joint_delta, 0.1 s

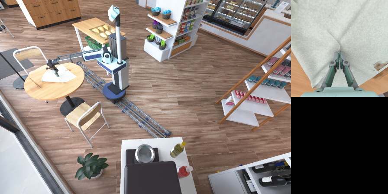R joints 32 84 133 138 -1 -84 19, 665 -385 16, -2 -1 -100, -78 -63 2, 2. Torso joints 586. Base. Camera 1005 1376 1411, -53 -33 -78, -64 76 11

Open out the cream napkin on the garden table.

R500501500500500499500498 B500500500
